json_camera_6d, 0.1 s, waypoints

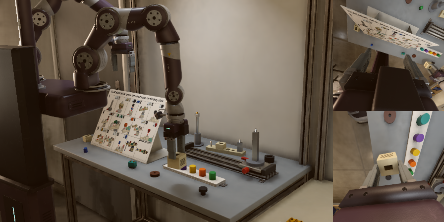R 38 156 1414, 3 97 24, 56 -22 80, 52. L -202 -195 1772, 3 97 24, 81 12 -57, 94. Base. Camera 623, -3 -97 -24
{"right": {"position": [0.038, 0.156, 1.414], "rotation": [-0.829, -0.108, 0.549, 0.559, -0.218, 0.800], "gripper": 0.052}, "left": {"position": [-0.202, -0.195, 1.772], "rotation": [0.583, -0.215, 0.784, 0.812, 0.117, -0.572], "gripper": 0.094}, "base": [0.000, 0.000, 0.000]}

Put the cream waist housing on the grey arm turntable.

{"right": {"position": [0.037, 0.156, 1.414], "rotation": [-0.833, -0.108, 0.543, 0.553, -0.219, 0.804], "gripper": 0.042}, "left": {"position": [-0.203, -0.195, 1.772], "rotation": [0.583, -0.216, 0.783, 0.812, 0.115, -0.572], "gripper": 0.094}, "base": [0.000, 0.000, 0.000]}
